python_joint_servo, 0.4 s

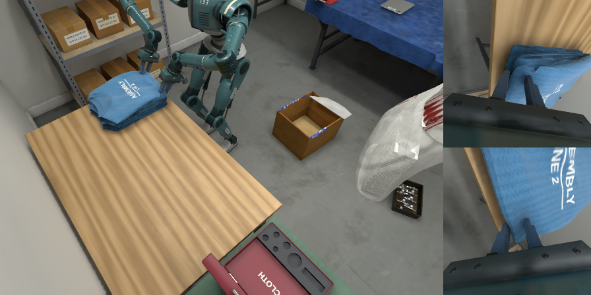R joints 90 33 -115 121 -136 73 13, 444 -108 869, 51 -1 -86, 86 -3 51, 28. L joints 86 40 -111 121 -138 60 4, 452 96 869, 50 -19 -85, 86 -1 51, 29. Torso joints 394. Base. Camera 985 1148 1871, -40 -45 -80, -74 67 0
right.servo_j([1.571, 0.580, -2.009, 2.110, -2.375, 1.266, 0.235])
right.gripper.move(0.028)
left.servo_j([1.505, 0.698, -1.942, 2.106, -2.417, 1.048, 0.073])
left.gripper.move(0.029)
torso.move(0.394)
base.move(0.000, 0.000, 0.000)

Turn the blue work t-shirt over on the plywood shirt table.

right.servo_j([1.570, 0.573, -2.009, 2.105, -2.363, 1.270, 0.230])
right.gripper.move(0.022)
left.servo_j([1.505, 0.698, -1.941, 2.102, -2.413, 1.046, 0.068])
left.gripper.move(0.023)
